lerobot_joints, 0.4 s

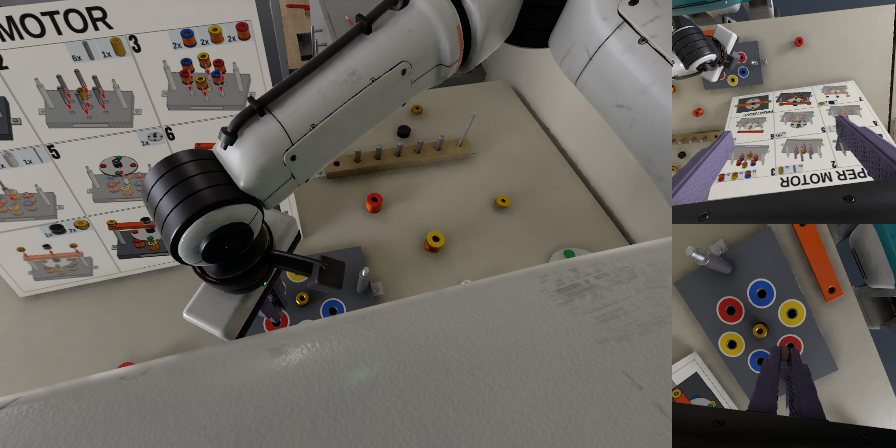R joints 97 2 -103 116 91 -76 61, 265 42 78, 0 -1 -100, -79 62 -1, 11. L joints 142 32 -101 78 -49 115 -128, 397 191 475, 0 0 -100, 0 100 0, 128. Torso joints 406. Base. Head -14 60. Camera 135 -15 508, 49 -12 -87, -24 -97 0
{"right_j1.pos": 97.0, "right_j2.pos": 1.8, "right_j3.pos": -103.4, "right_j4.pos": 115.7, "right_j5.pos": 90.5, "right_j6.pos": -75.6, "right_j7.pos": 61.3, "right_grip.pos": 8, "left_j1.pos": 142.4, "left_j2.pos": 32.0, "left_j3.pos": -101.1, "left_j4.pos": 78.4, "left_j5.pos": -48.6, "left_j6.pos": 115.1, "left_j7.pos": -128.4, "left_grip.pos": 100, "t1.pos": 406.3, "forward.pos": 0.0, "left.pos": 0.0, "turn_left.pos": 0.0, "pan.pos": -13.6, "tilt.pos": 60.0}

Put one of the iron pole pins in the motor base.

{"right_j1.pos": 95.6, "right_j2.pos": 0.2, "right_j3.pos": -104.4, "right_j4.pos": 115.0, "right_j5.pos": 89.1, "right_j6.pos": -74.8, "right_j7.pos": 61.7, "right_grip.pos": 0, "left_j1.pos": 142.4, "left_j2.pos": 32.1, "left_j3.pos": -101.0, "left_j4.pos": 78.4, "left_j5.pos": -48.6, "left_j6.pos": 115.1, "left_j7.pos": -128.4, "left_grip.pos": 100, "t1.pos": 406.4, "forward.pos": 0.0, "left.pos": 0.0, "turn_left.pos": 0.0, "pan.pos": -13.6, "tilt.pos": 60.0}
